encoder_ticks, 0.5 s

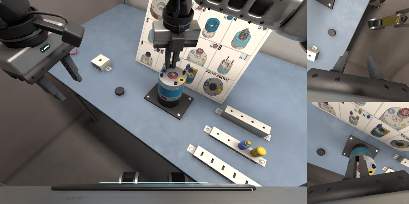R joints 85 23 -80 95 -94 98 68, 442 -54 146, 0 1 -100, 6 -100 -1, 9. L joints 106 60 -92 132 -76 93 -38, 313 199 195, 0 0 -100, -93 36 0, 50. Torso joints 382. Base. Head 0 57. Camera 110 0 441, 54 0 -84, 0 -100 0
3012,2306,1141,3126,977,3165,2817,9,3254,2725,1005,3554,1186,3111,1615,50,382,0,0,2048,2048,2700

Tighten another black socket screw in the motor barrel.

3002,2304,1153,3128,965,3175,3337,6,3254,2725,1005,3554,1186,3111,1615,50,382,0,0,2048,2048,2699
